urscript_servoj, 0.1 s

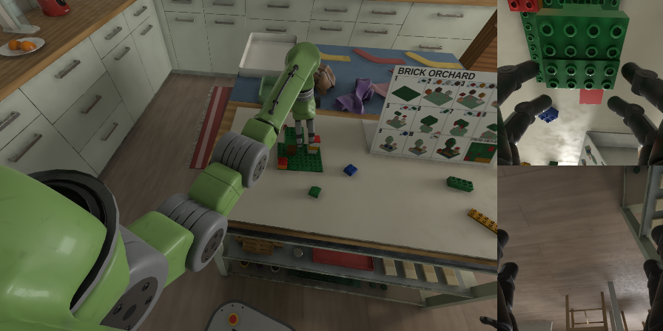R joints 52 -19 50 85 125 133 70, 306 -528 824, 3 -21 -98, 99 12 0, 126, tips 18 -74 147, 18 74 147, -18 74 147, -18 -74 147. L joints -7 44 38 29 60 -133 -102, 682 79 977, 7 -20 -98, 95 32 0, 75, tips 19 45 147, 18 -45 146, -18 -36 146, -18 37 146. Torso joints 670. Base. Head 24 52. Camera 102 29 1510, 56 25 -79, 40 -92 0
servoj([0.9099, -0.3357, 0.8738, 1.4791, 2.1840, 2.3163, 1.2199]) # right
rq_move(0) # right
set_thumb([0.018, -0.074, 0.147]) # right
set_index([0.018, 0.074, 0.147]) # right
set_middle([-0.018, 0.074, 0.147]) # right
set_ring([-0.018, -0.074, 0.147]) # right
servoj([-0.1163, 0.7676, 0.6682, 0.5027, 1.0538, -2.3224, -1.7774]) # left
rq_move(104) # left
set_thumb([0.019, 0.045, 0.147]) # left
set_index([0.018, -0.045, 0.146]) # left
set_middle([-0.018, -0.036, 0.146]) # left
set_ring([-0.018, 0.037, 0.146]) # left
set_torso([0.670])
set_base([0.000, 0.000, 0.0000])
set_head([0.4110, 0.9086])

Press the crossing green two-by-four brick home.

servoj([-0.1166, 0.7695, 0.6708, 0.5002, 1.0560, -2.3254, -1.7747]) # left
rq_move(113) # left
set_thumb([0.019, 0.044, 0.147]) # left
set_index([0.018, -0.044, 0.146]) # left
set_middle([-0.018, -0.042, 0.147]) # left
set_ring([-0.018, 0.042, 0.146]) # left
set_base([0.000, 0.000, -0.0002])
set_head([0.4129, 0.9086])
